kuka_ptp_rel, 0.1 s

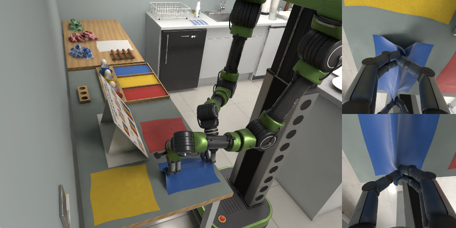R joints -43 3 101 29 -76 134, 374 125 867, 0 0 -100, 0 -100 0, 0, tips 0 -5 141, 12 7 144, -12 7 144. L joints -3 14 88 40 -97 100, 551 125 867, 0 0 -100, 0 -100 0, 0, tips 0 3 141, 12 -6 144, -12 -9 144. Torso joints 671. Base. Camera 868 753 1685, -34 -73 -60, -93 36 8

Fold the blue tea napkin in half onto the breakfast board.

R: PTP_REL {A1 -0.01, A2 0.37, A3 1.62, A4 -0.16, A5 -1.74, A6 0.97}
L: PTP_REL {A1 -0.03, A2 0.28, A3 1.52, A4 0.21, A5 -1.35, A6 1.21}
